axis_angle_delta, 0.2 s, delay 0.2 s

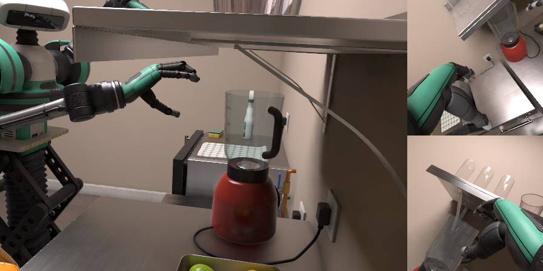R 604 -303 347, 80 44 -41, 36 19 91, 73, tips 15 3 125, 21 91 125, 4 91 125, -13 91 122, -27 93 108. L 429 -34 448, 0 0 -100, -100 0 0, 96, tips 15 12 123, 21 -106 124, 4 -106 125, -13 -107 122, -28 -104 102. Camera 763 -1054 448, -14 96 -24, 99 15 6

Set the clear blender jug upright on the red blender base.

right position: -1.2 -0.6 0.0; rotation: 0.02 0.33 0.94 0.5; thumb: 0.0 0.0 0.0; index: 0.0 0.1 0.0; middle: 0.0 0.0 0.0; ring: 0.0 0.0 0.0; little: 0.0 0.0 0.0
left position: 0.1 0.0 0.0
